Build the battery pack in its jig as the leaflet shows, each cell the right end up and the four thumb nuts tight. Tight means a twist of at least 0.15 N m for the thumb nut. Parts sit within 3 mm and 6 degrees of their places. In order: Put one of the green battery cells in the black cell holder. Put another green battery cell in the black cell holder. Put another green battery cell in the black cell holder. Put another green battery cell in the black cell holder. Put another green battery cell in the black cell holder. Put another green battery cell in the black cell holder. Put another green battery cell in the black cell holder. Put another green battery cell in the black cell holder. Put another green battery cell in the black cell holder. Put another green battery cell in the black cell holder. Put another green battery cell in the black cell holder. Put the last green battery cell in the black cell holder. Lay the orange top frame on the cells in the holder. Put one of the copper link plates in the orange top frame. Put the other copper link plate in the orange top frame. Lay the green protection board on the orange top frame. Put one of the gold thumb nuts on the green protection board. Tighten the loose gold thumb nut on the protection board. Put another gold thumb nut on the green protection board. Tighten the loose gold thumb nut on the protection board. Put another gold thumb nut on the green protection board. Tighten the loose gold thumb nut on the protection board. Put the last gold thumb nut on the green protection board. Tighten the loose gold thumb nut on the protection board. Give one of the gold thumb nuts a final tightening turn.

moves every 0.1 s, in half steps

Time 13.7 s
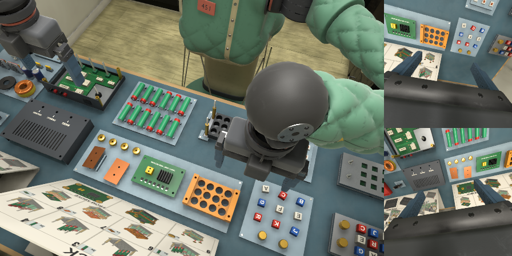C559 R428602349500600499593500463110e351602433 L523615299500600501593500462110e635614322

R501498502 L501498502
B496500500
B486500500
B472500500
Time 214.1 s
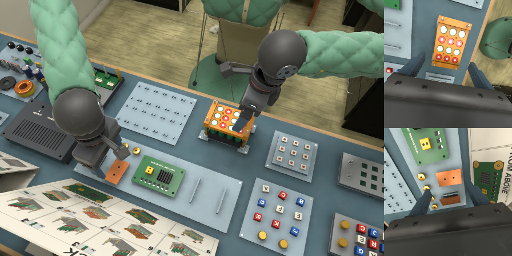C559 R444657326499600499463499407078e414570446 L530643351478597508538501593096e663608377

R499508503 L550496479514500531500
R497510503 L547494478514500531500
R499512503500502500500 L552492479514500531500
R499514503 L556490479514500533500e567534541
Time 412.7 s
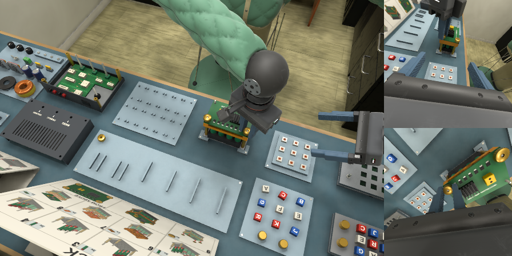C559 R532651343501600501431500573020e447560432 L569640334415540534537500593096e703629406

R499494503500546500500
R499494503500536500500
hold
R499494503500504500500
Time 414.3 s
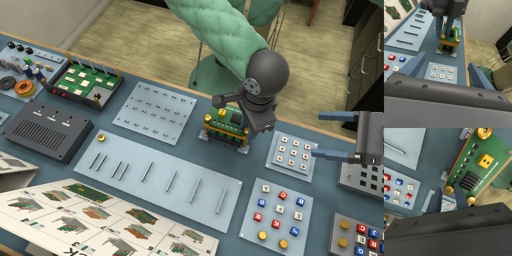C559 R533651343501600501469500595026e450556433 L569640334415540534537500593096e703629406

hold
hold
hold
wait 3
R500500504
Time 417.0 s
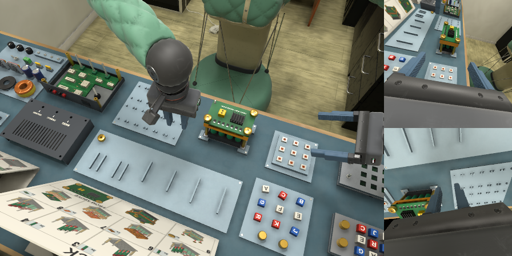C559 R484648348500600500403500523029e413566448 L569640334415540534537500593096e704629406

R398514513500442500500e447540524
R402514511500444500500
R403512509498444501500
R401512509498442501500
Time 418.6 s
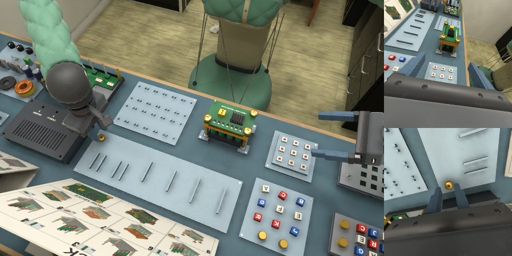C559 R430666351500600499462499408029e385590468 L569640334415540534537500593096e704629406

R493522503
R497510503
hold
hold
R499498503
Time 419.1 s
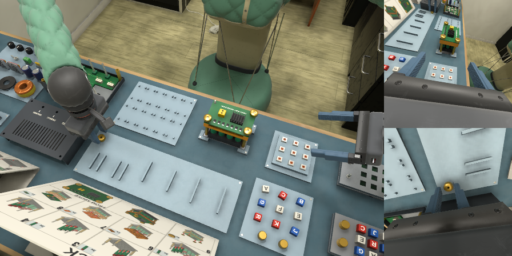C559 R430668351500600499463499407029e384592468 L569640334415540534537500593096e704629406

R498502501
R501506502
R501506502
R501504502
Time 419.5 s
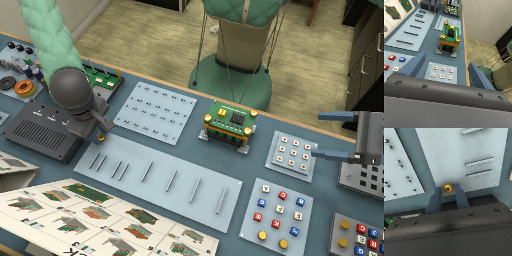C559 R430670351500600499463499407029e384592467 L569640334415540534537500593096e704629406

R499504503
R499502503
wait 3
R499496503500500500471
hold
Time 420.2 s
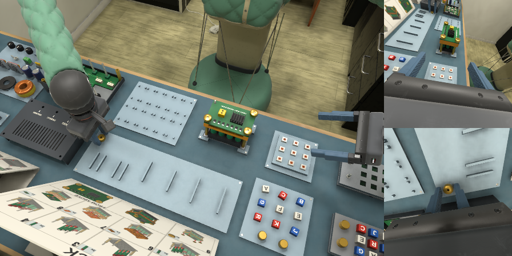C559 R430671351499600499463499407029e384593467 L569640334415540534537500593096e704629406

hold
hold
hold
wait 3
R499486503
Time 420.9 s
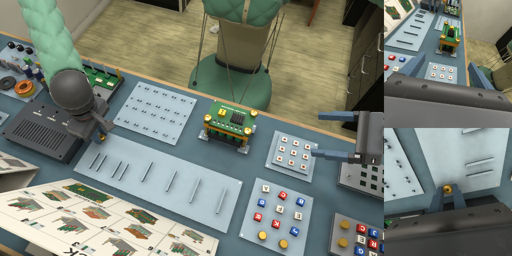C559 R430670351499600500463499407021e384593467 L569640334415540534537500593096e704629406

R499476503500496500500
R499464503500484500500
R501456504500468500500
R515440505500456500500e511484489
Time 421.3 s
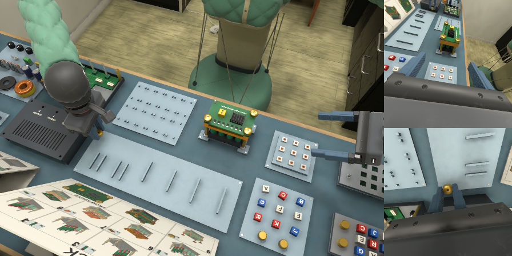C559 R430663351499600499478499403021e384591468 L569640334415540534537500593096e704629406

R529428510500452500500
R545422511500446500500
R552434515500442500500
R563454515500438500500
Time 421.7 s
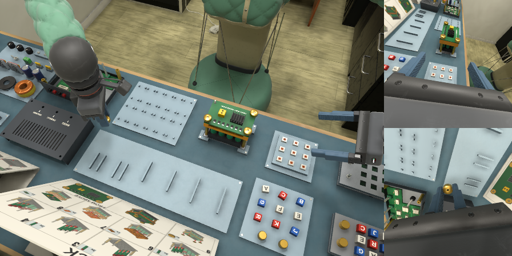C559 R440649353499600499518499402021e386585468 L569640334415540534537500593096e704629406

R568476517500438500500e522496473
R577486518500436500500
R584486518500432500500
R589488520500430500500
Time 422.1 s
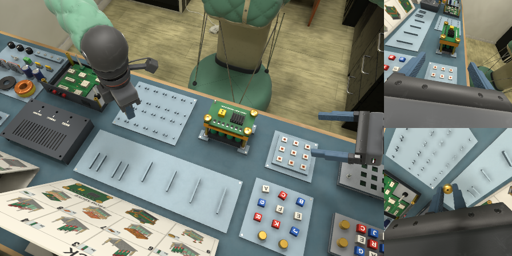C559 R457646356500600499561499421021e389584465 L569640334415540534537500593096e704629406

R593488521500430500500e530506459
R598490521502430499500
R599490520501430497500
R598494521499430498500e538508454
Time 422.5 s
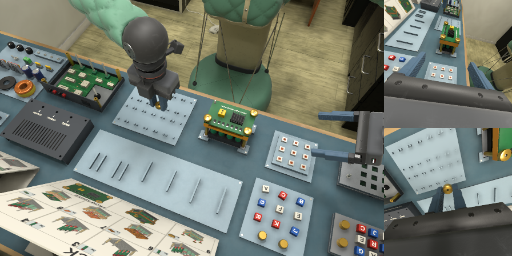C559 R477645360501600499592499461021e394584458 L569640334415540534537500593096e704629406

R596492522500430500500
R591490520500432500500
R588492518500434500500
R580492519499438498500e540510459
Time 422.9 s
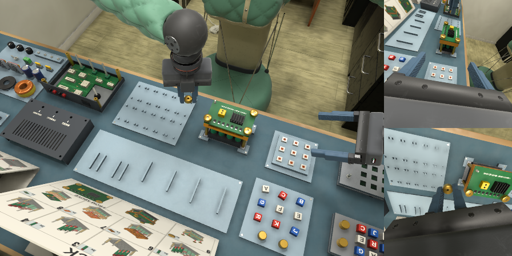C559 R496644363500600499600500508021e401585450 L569640334415540534537500593096e704629406

R573492519499440498500
R564492517500444500500
R552496515500450500500
R536508510500454500500
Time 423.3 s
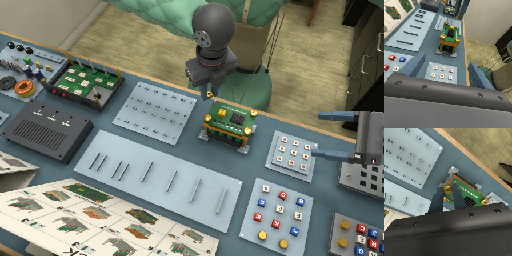C559 R509643366501600500589499546021e408585444 L569640334415540534537500593096e703629406

R524518508499460498500e515522477
R515522505499476498500
R510520505
R505514502
